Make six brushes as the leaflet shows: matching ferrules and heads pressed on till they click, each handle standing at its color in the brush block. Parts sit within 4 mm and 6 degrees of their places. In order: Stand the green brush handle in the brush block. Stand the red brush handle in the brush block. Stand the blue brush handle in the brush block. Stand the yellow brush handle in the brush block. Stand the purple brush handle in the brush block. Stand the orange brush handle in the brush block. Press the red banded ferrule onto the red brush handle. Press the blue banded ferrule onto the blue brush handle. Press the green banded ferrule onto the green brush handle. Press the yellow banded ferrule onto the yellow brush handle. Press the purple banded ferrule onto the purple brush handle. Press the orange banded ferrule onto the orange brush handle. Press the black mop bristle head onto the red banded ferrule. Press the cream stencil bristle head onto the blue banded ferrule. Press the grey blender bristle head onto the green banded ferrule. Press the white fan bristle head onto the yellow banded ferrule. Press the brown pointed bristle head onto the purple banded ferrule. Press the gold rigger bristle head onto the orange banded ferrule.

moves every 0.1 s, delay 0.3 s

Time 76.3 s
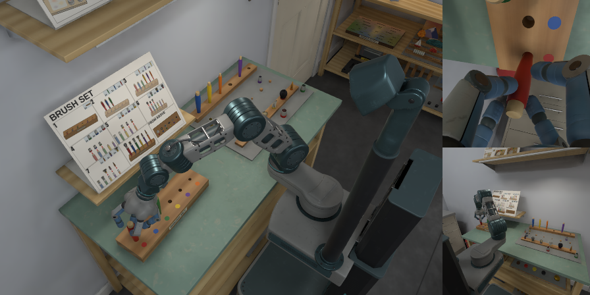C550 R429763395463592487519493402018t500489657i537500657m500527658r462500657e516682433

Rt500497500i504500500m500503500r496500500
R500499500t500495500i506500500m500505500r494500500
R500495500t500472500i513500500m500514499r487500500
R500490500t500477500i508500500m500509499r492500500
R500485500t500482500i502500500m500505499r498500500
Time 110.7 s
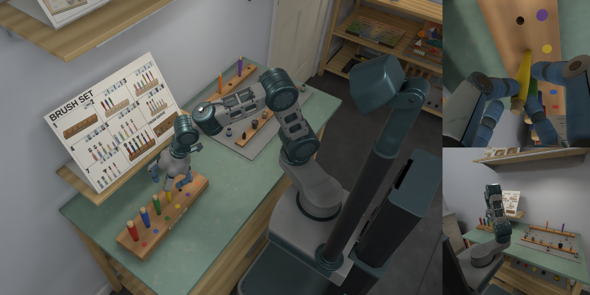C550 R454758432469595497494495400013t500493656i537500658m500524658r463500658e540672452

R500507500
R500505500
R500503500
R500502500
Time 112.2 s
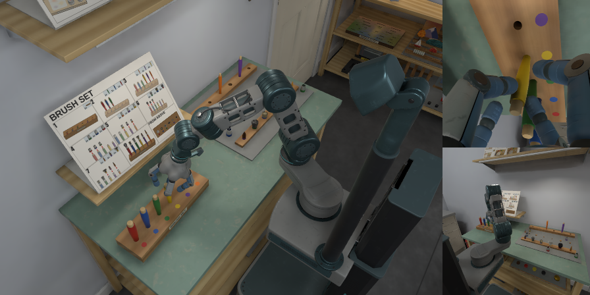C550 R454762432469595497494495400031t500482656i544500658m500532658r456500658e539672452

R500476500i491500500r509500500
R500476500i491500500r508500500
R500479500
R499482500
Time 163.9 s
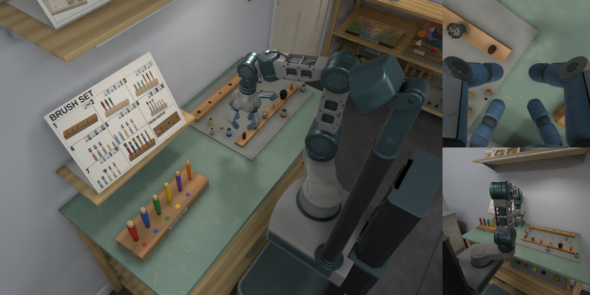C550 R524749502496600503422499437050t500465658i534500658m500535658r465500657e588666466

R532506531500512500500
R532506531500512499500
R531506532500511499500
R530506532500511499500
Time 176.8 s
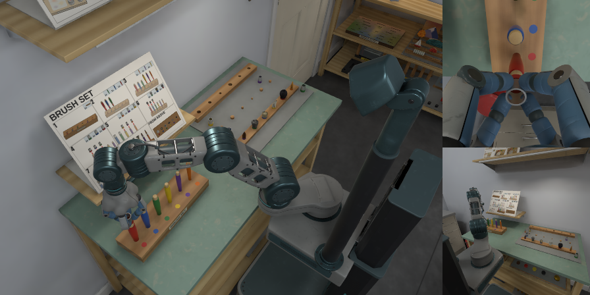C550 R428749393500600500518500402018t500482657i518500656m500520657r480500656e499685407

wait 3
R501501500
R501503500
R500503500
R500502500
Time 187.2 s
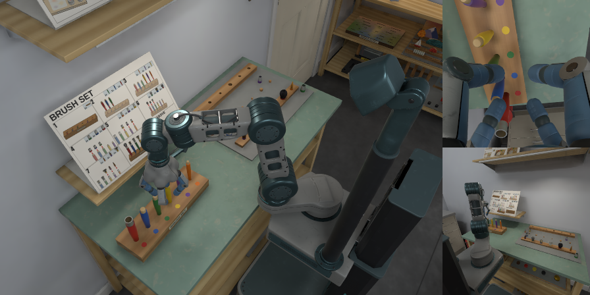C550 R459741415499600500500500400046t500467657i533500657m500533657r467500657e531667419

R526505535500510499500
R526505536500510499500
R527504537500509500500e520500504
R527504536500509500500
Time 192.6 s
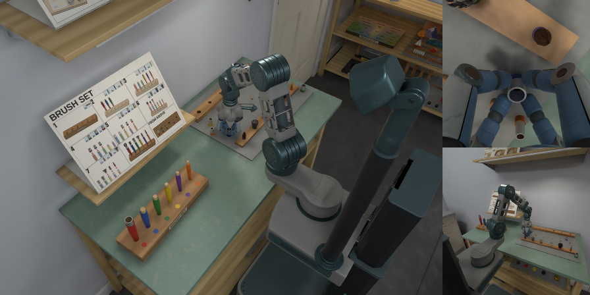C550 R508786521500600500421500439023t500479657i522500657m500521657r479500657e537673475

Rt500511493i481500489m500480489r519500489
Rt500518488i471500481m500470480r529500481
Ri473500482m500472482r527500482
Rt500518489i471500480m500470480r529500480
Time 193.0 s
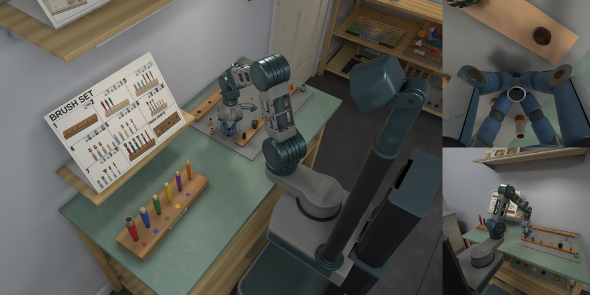C550 R508786521500600500421500439018t500482656i518500656m500519656r482500656e537673475

Rt500518489i470500480m500469479r530500480
hold
hold
hold
R500496500
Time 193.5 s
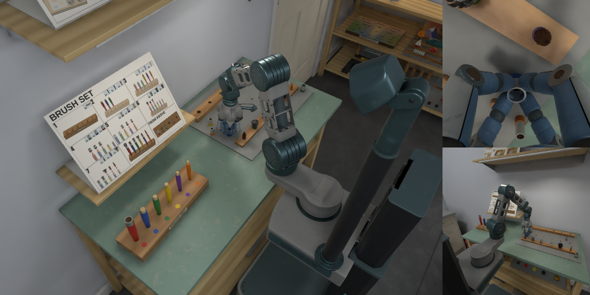C550 R508786521500600500421500439016t500483655i517500656m500518656r483500656e537673475

R501491499
R500483499
R500477499
R499471496
R499468489500498500500
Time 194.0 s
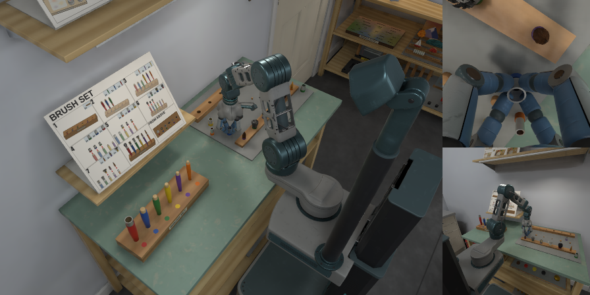C550 R508782521500600500421500439016t500483655i517500656m500518656r483500656e538672472

R496470478499495500500
R494475469499492500500
R493479464500491500500e507494464
R493481461500491500500
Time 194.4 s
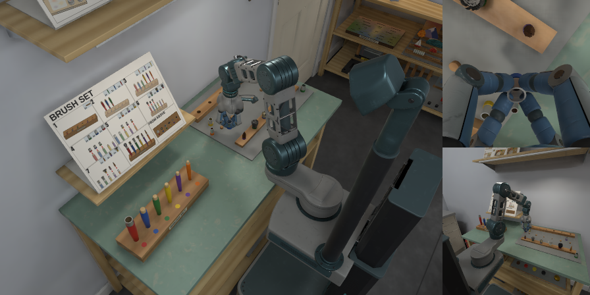C550 R508769516500600500423500436016t500483655i517500656m500518656r483500656e542668463

R493482459499491499500
R494482460499491499500
R493482461499491500500
R492481461499491500500
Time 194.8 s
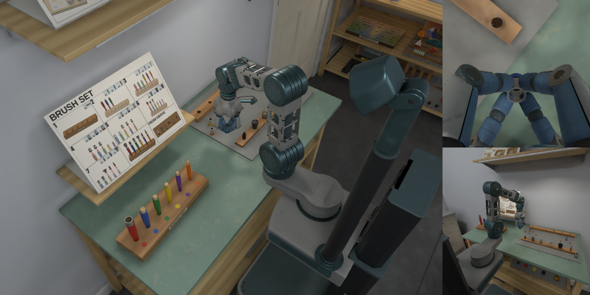C550 R505760500499600501432500426016t500483655i517500656m500518656r483500656e546666448

R492480462499491500500
R492480463500491500500
R490483461500491499500
R486487460499490499500
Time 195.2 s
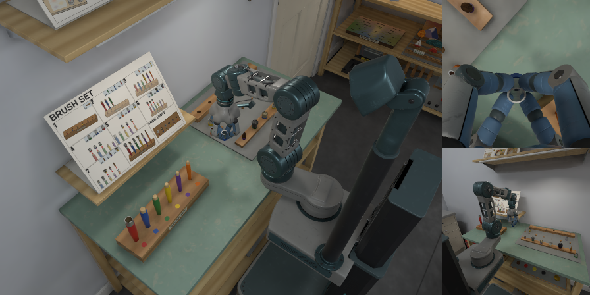C550 R502752483499600500443500418016t500483655i517500656m500518656r483500656e553667436

R480491462499490500500
R477493464499490500500
R475495464499489500500
R474496464500489500500i470501479m500469478r530501479e488498493
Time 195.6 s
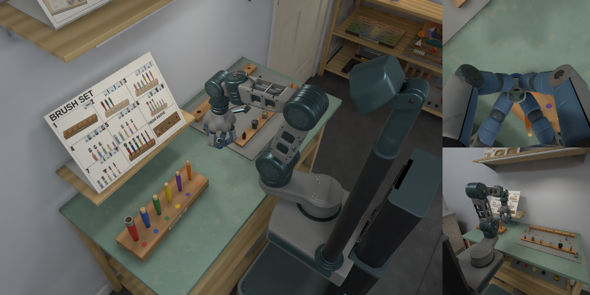C550 R496746467499600501455500411016t500483655i517500656m500518656r483500656e556667429

R474496465500490500500
R474495464500490500500
R475496465499489500500
R475496464499489501500
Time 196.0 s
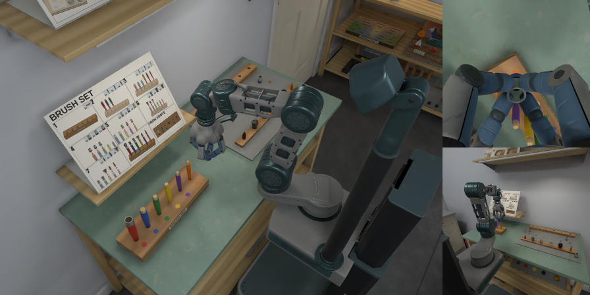C550 R485744451500600501469501405015t500483655i517500655m500518656r483500656e552667426

R474497464500490501500
R473496464500490501500
R473496463499490500500
R474496463499490500500
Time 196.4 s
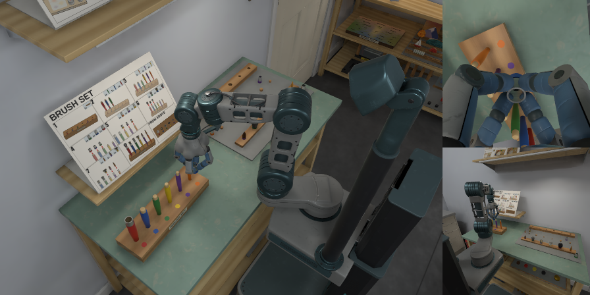C550 R474742436500600501484501401015t500483655i517500655m500518656r483500656e545666424

R474497464500489501500
R473497467500489501500
R469498472500491501500
R465498477499492500500
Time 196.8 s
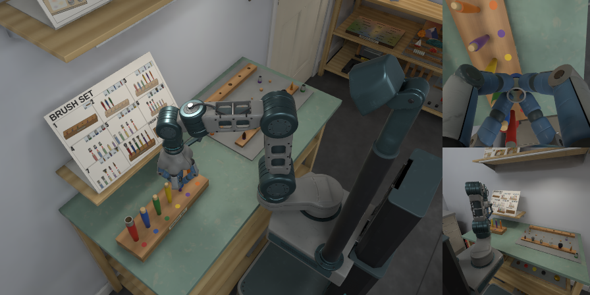C550 R463741420500600501500501400015t500483655i517500655m500518656r483500656e535667421

R462498482499493500500
R461498487500494501500
R465503491500495501500t500517491i470501480r530501479
R473509493500496501500
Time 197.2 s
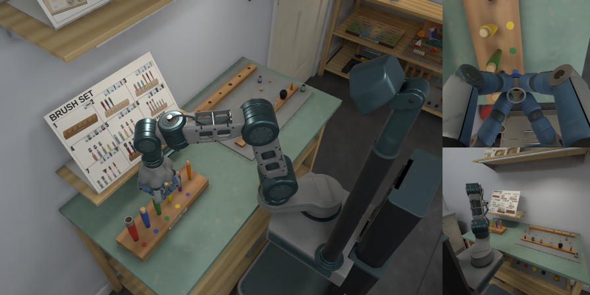C550 R449740409501600500512500401015t500483655i517500655m500517656r483500656e520671417

R484515497
R492518500
R497514501
R498509501
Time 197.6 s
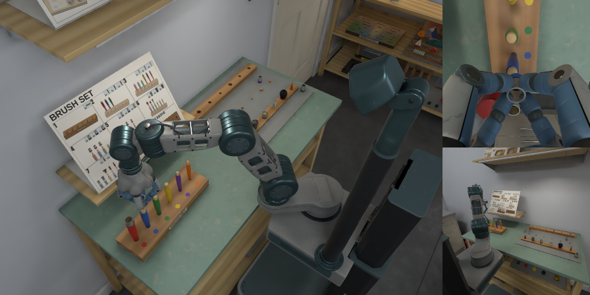C550 R437743405501600501518500402015t500483655i517500655m500517656r483500656e508677414

R499504500
hold
hold
hold
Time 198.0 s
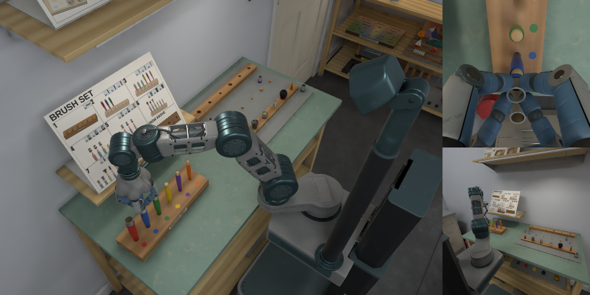C550 R436748406500600500518500402015t500483655i517500655m500517656r483500656e507677415

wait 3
R501502501
R501504500
R501504500
hold
R500502500
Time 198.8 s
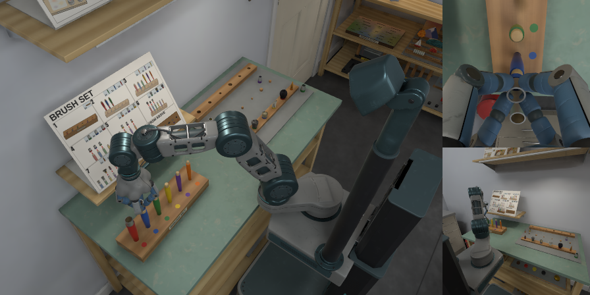C550 R436748406500600500518500402015t500483655i517500655m500517656r483500656e507677415

R500503500
R500503500
R500503501
R500503501
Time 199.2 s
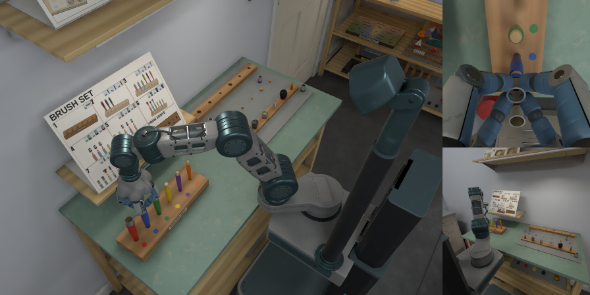C550 R436750406500600500518500402015t500483655i517500655m500517656r483500656e507677415

R500503500
R500503500
hold
R500501500
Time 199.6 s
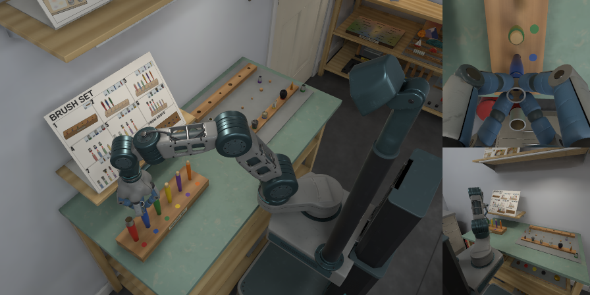C550 R436751406500600500518500402015t500483655i517500655m500517656r483500656e507677415

hold
hold
hold
R501501501
R501503501
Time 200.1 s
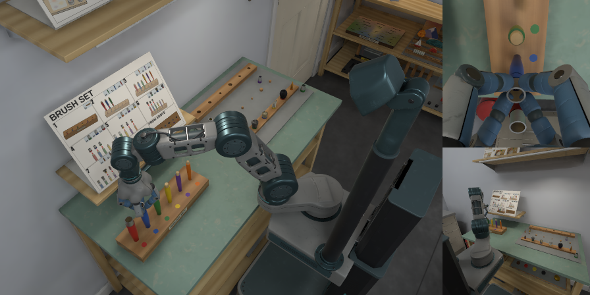C550 R436752406500600500518500402015t500483655i517500655m500517656r483500656e507677415

R500504501
R500504500
R500503500
R500504500
R500505501
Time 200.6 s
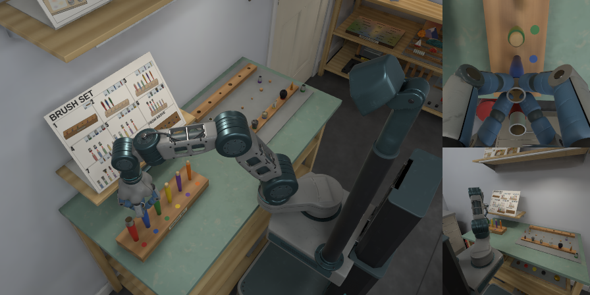C550 R436753406500600500518500402015t500483655i517500655m500517655r483500655e507677415

R501506501
R500507500
hold
hold
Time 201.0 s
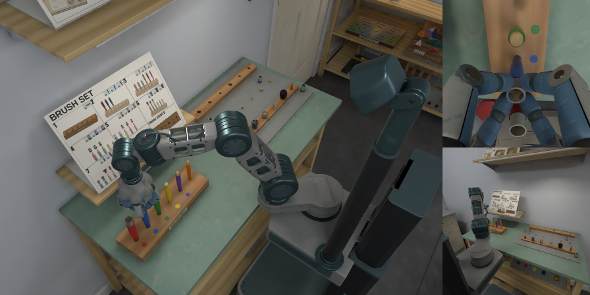C550 R436753406499600500518500402015t500483655i517500655m500517655r483500655e507677415

R500507500
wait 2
R500505500
R500503500
R500500500
R500498500
R500497500
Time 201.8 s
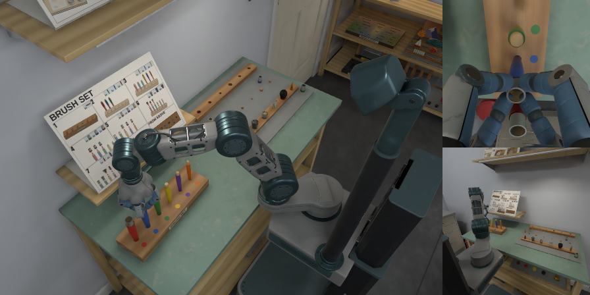C550 R436753406499600500518500402015t500483655i517500655m500517655r483500655e507677415

R500496500
hold
hold
hold
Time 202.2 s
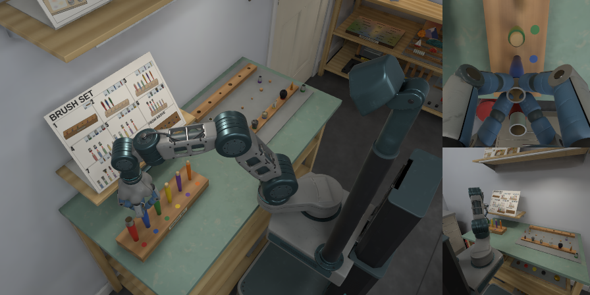C550 R436752406500600500518500402015t500483655i517500655m500517655r483500655e507677415

R501501500e501500497
R501503500
hold
hold
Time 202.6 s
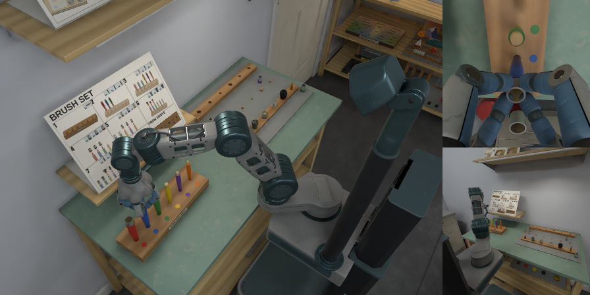C550 R436752406500600500518500402015t500483655i517500655m500517655r483500655e507677414

R500500500
hold
Rt500513493i477500485m499476485r524500485
Rt500504498i492500496m500491496r509500496
Rt500499500i501500500m500501500r499500500
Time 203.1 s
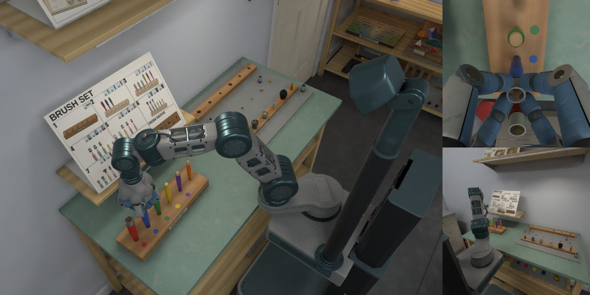C550 R436753406500600500518500402017t500482656i518500656m500518656r482500656e507677414

Rt500497500i503500500m500503500r497500500
Rt500495500i505500500m500505500r495500500
Rt500487500i513500500m500513500r487500500
Rt500488501i512500501m500513501r487500501
Rm500509501r491500501
Rt500497501i504500501m500504501r496500501
Rt500499501
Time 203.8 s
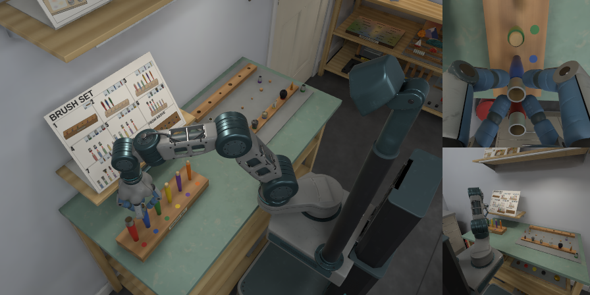C550 R436753406500600500518500402039t500470656i529500656m500529656r471500656e507677414

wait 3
R500498500
R500496500
R500492500
R500489500
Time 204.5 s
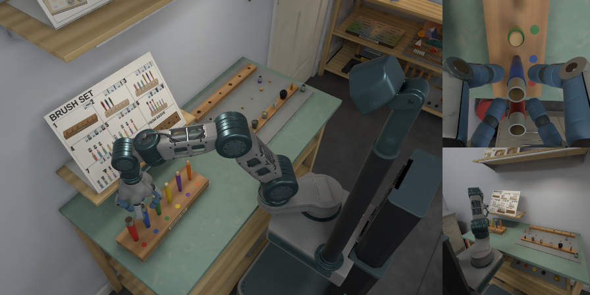C550 R436753406500600500518500402046t500467657i532500657m500533657r467500657e507677414

R500486500
R501485501
R500486501
R500489501
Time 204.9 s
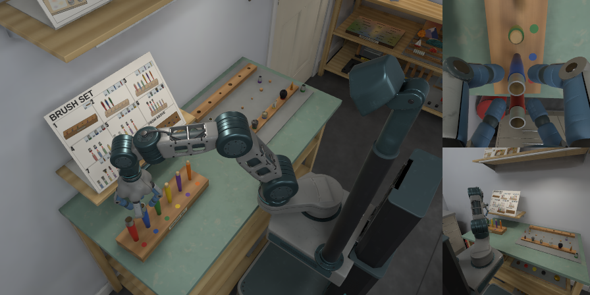C550 R436748406500600500518500402046t500467657i532500657m500533657r467500657e508677414

R500493500
R500496500
R500497500
R500499500
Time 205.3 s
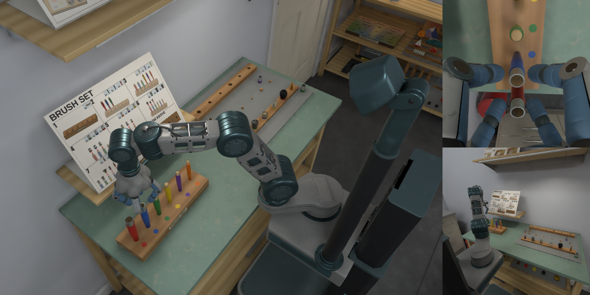C550 R436744406500600500518500402046t500467657i532500657m500533657r467500657e508677414

hold
hold
R504500501
R509499503500501500500
R516497506500503500500
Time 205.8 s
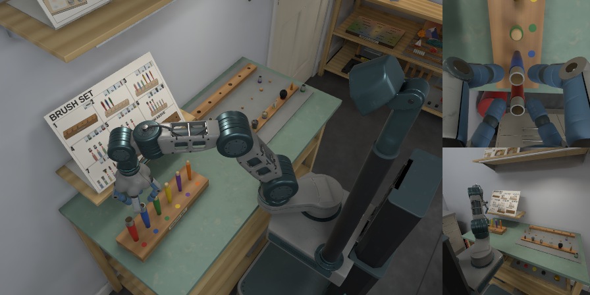C550 R436743406500600500518500402046t500467657i532500657m500533657r467500657e508677414

R524496508500504500500
R533495511500505500500
R538494515500507500500
R540496518500508499500
